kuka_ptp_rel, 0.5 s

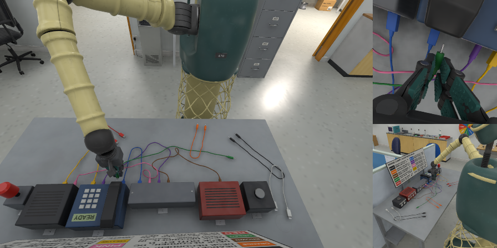R joints 125 48 16 99 -67 -44 23, 706 -477 895, 0 0 -100, 5 -100 0, 11. Torso joints 736. Base. Camera 1024 -234 1593, -64 7 -77, 3 100 6

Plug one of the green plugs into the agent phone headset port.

PTP_REL {A1 -4.42, A2 -0.20, A3 0.95, A4 -4.45, A5 1.94, A6 1.56, A7 -1.60}
GRIP(0.0)
